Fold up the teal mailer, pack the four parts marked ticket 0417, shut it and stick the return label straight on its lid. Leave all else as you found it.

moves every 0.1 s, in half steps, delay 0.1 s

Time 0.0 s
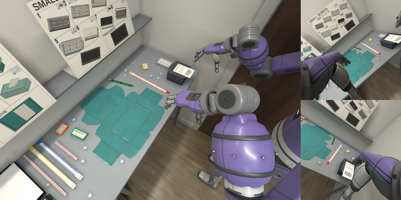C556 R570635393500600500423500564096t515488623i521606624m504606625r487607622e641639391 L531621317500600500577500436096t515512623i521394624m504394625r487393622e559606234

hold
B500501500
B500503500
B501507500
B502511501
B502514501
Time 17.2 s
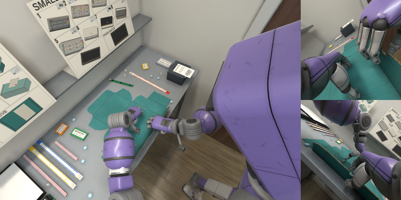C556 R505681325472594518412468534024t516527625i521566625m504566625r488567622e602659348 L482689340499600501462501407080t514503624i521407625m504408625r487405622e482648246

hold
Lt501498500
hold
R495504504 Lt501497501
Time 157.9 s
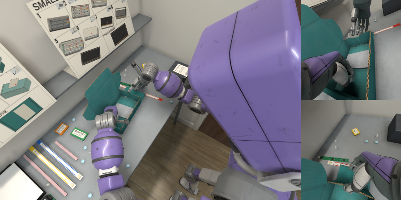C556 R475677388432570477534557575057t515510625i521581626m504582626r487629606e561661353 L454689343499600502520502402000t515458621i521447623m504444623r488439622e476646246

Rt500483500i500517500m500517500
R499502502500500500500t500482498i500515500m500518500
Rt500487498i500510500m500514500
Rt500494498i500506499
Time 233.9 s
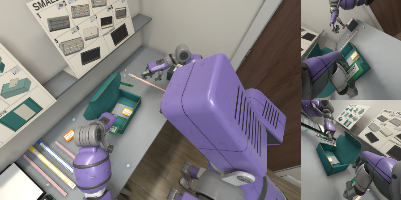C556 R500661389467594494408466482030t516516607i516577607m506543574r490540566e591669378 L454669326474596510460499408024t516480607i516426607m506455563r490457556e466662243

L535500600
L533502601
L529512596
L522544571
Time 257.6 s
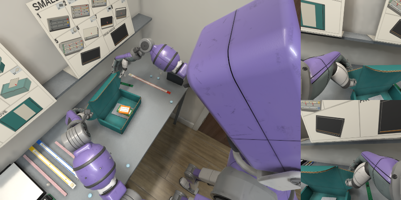C556 R456655393467574442415502552017t515531625i521562626m504564625r487563622e555637371 L429655333523574563595498468019t515470625i521434625m504436625r488437622e483655244

Rt500505500i500494500m500495500r500494500 Lt500495500i500504500m500505500r500506500
Rt500505500i500494500m500495500r500494500 Lt500495500i500504500m500505500r500506500
Rt500506500i500494500m500495500r500494500 Lt500495500i500504500m500505500r500506500
Rt500506500i500494500m500494500r500494500 Lt500495500i500504500m500505500r500506500
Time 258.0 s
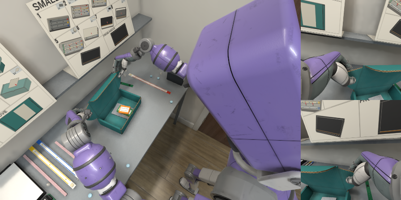C556 R456655393467574442415502552005t515536625i521556626m504558626r487556622e555637371 L429655333523574563595498468009t516464625i521439625m504442625r488444622e483655244

Rt500506500i500495500m500494500r500495499 Lt499495500i500504500m500505500r500505499
Rt500501499m500494499r500499499 Lt499495500i500504500m500505500r500501499
Rt501514495i499492497m500498498r501497499 Lt500500499i500504500m500505500
Rt502525489i499486494m500496497r501496498 Li500505500m500501500
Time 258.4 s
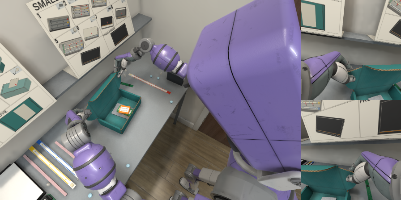C556 R456655393467574442415502552000t515538625i521552626m504553626r487553622e555637371 L429655333523574563595498468001t515462625i521444625m504447626r487446622e483655244

Rt504534484i498482491m501494496 Li500505500m500500499
Rr501495498 L500500500t500498500m500502499
Rm501493496 Lt501487496i499505498m500505498r500501500
R507502496500504500500 L508502498500496500500t502476491i499510495m500508497r500502499
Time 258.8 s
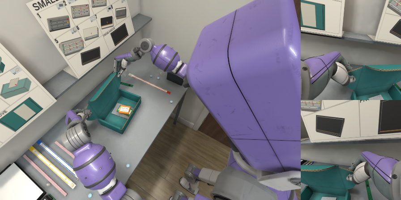C556 R456655393467574442415502552000t516540625i522552626m505553625r488553622e555637371 L429655333523574563595498468000t515462625i521447626m504448626r487447621e483655244

R519506486500510500500i497481491 L522506496500488500500t504469485i499515492m501510495r501504499
R528508475500520500500 L537508498500478500500
R529510463500532500500 L545508506498468501500t503471486m501511494e529526498
R519510457500536500500 L546506516500466500500r500504498e522518504
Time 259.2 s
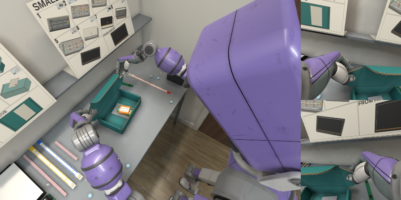C556 R461655389458575449423501564000t515541624i521553626m505553624r488552622e565645371 L434655331511575565599499484000t516460624i525448624m505448625r488447622e488660243

R506508455498532501500 L541506526502470499500i495513494m500511495e517510516
R496508455498524501500 L535504534502476499500e509502523
R489508455498522501500 L532504539500478500500e501496525
R488510445498526501500 L536508546502474499500i497518492e501492533
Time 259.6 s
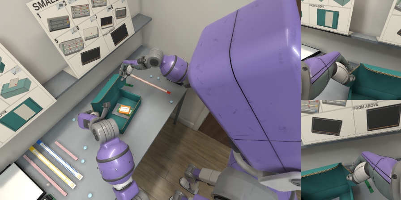C556 R462655385446575462441499581000t517542624i520557627m505553624r489548620e570651368 L438655333495575566600500508000t516459624i522444626m505448625r488451620e489661244

R484512430497532503500 L546512558504468501500e505490546
R488518422498528507500 L556516559505472505500e506492544
R497524424497514511500 L562522551509488508500e508500521
R504534428498500515500 L566528541509502510500e512512499
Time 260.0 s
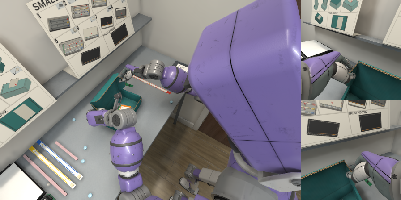C556 R464655379434573481465493593000t523550621i518568629m504562627r489548620e570659361 L443655336472572563594506535000t521453622i525434628m505442628r488451620e489659249

R510542435498490515500t496520489 L564536534509512510500e521522486
R513548442498484515500 L560540527509516510500e524528476
R510550449496482516500 L551544527509518508500
R509552458498480515500e556520484 L544546523507520509500
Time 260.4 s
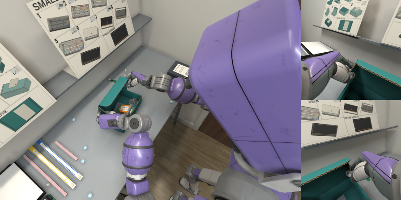C556 R470660375426566487469483593003t526552620i517574629m504564629r489548620e581666354 L450660334462564566591516538002t520452621i526430628m505439630r488451620e493664243

R508550469499476513500 L536548517504524507500e526524461
R510548485499476511500 L526550505504524507500
R516548498497480511500 L515554487502520506500
R513544502496486509500 L507550481501516502500
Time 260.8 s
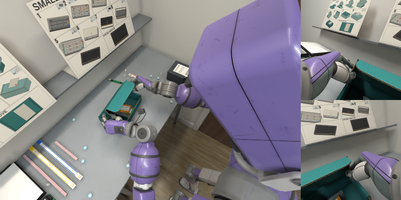C556 R475666375421559485465476590000t526551621i519570629m504560627r489548620e593668352 L454666332459557571591524534004t526454622i528429629m505442629r488451620e498669234

L504532491499514498500
Rt496522488i499466488
R495512495 Lt493475488m500513494
Ri499468489m500488495
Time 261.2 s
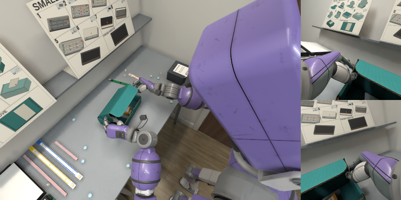C556 R476668375419557483464475590000t525547622i521567629m505558627r489548620e595668351 L454668330459556572591525533004t526457622i528430629m505445628r488451620e499669232

R493514496t495519491i499472491m500491496 L502516501t492480491i492529491m500510495r500499501
R493516496t495514494i499475493m500493497r499501501 L502518501t491484494i492526492m500508496
R493518496t495511496i500477494m500494498 L502520501t491488495i492524493m500507496r500498501
Rt495510496i499478494m500495498 Lt491490497i496519495m500507497
Rt496509497i499479495 Lt491490497i499516496
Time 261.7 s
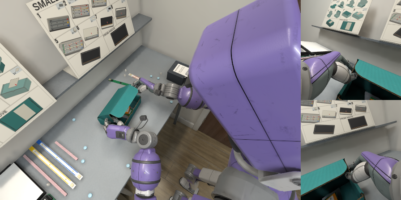C556 R476669375419557483463475590002t524544623i521567629m504556626r488549621e595668351 L455669330460557572592525531004t525459623i521434628m504444627r488449621e499670231

R495508495t497509497m500497499 Lt491490497
Rt497509497i500481495m500498499 Lt491490496i500514496
Rt497509497 Lt491490496m500506497
R497504497t498505498i500491498m500499499 Lt491490497m500505498r500499500
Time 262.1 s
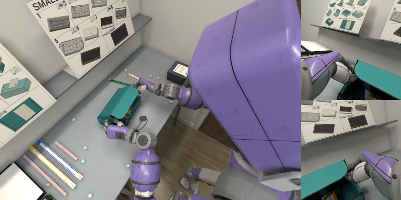C556 R476669375420557482463476590004t523542624i521566629m504555626r488549621e595668352 L455669330461557572592524530006t523461624i522434628m504445627r488449621e499669230

R501498502t500501500i499500500m500501500
R502496506t500500499i499501500r500501500 Lt492490497
Rt500500499i499501500m500503501r500502500 Lt493490497
Rt500500499i500502500m500503500r500503500
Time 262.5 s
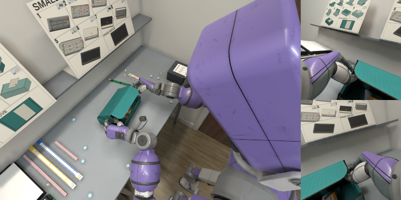C556 R476669376420557480461477589008t523539624i520567629m504556626r488549621e596667353 L455669330462557573592524530007t522462625i522434628m503445627r488448621e499669231

Rt500500499i500503499m500504500r500504500 Lr500499501
R511498503t497492500i500506498m500508500r500507499
R533492505t494484500i500507497m500512500r500512500
R553482510t492477499i501509498m500515500r500516501 L500508500i499513497r500501500
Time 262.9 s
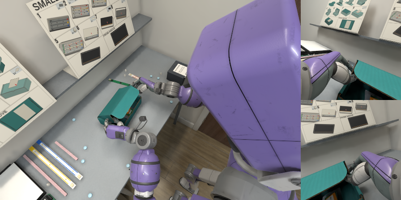C556 R478668376420557480461477589019t522533624i520571627m504562626r488555620e599666354 L455669330462557573593523529005t522462625i522436627m503446627r488447622e499669231

R565468517t491478498m500513500r500519501
R556452521509496493500t490495498i501496499m500501499r500508501 Lt493492497i499508498m501503498
R533434513522486481500t493497498i500499499m500502499r500508500e531422579
R508426500532480472500t499501501i500502500m500503500r500506500 Lt497493498i500507498m500504498
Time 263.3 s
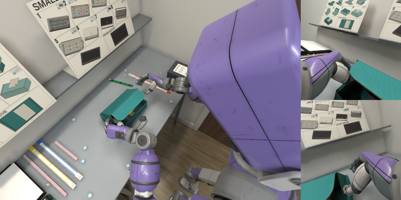C556 R489660379423561481458474587048t512511623i521575626m504574625r488572622e609656364 L455670331463557573593523529000t519459624i522440627m504449626r488448621e499669230

R491430482533478470500t503503501i500505500
R476440465533478470500t504504502
R463452452535478469500t503504501
R455462444535478469500 Lt499493498m501502499
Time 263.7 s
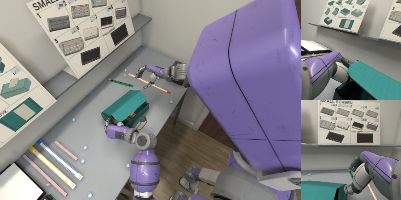C556 R487647374441580488439466572050t514514624i521578625m503578626r487579621e598644376 L455670330463557573593523528000t519459624i522440627m503449625r488448621e499669230

R452466441533478470500
R451474439533478470500
R449486438535478471500
R448500436530482475500
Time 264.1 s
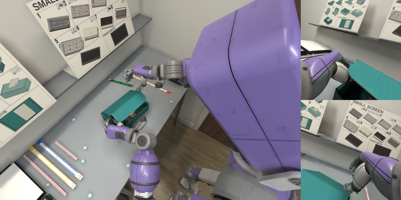C556 R478641362462592502421466552048t515515624i521578625m503578626r487579621e573640377 L455670330463557573593523528000t520459624i522440627m504449625r488448621e499669230

R451514439522488481500
R464516454512492490500
R483508478505496496500
hold
